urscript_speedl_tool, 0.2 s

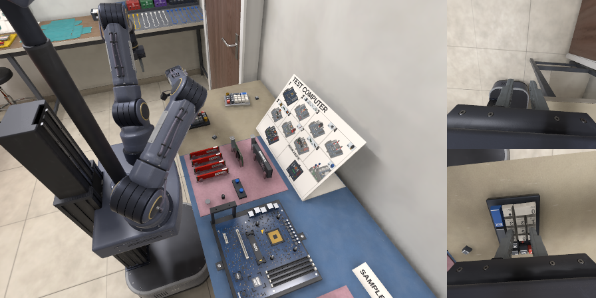R -173 722 888, 18 98 6, -31 0 95, 29. L -483 638 1178, 0 100 0, 96 0 29, 29. Base. Camera 770, -2 74 67, 100 2 0

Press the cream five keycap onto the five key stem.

speedl(in_tool([-0.003, -0.012, -0.015, 0.00, 0.00, 0.00]), a=5) # right
rq_move(189) # right
speedl(in_tool([0.000, 0.000, 0.000, 0.00, 0.00, 0.00]), a=5) # left
rq_move(189) # left
set_base([0.000, 0.000, 0.00])
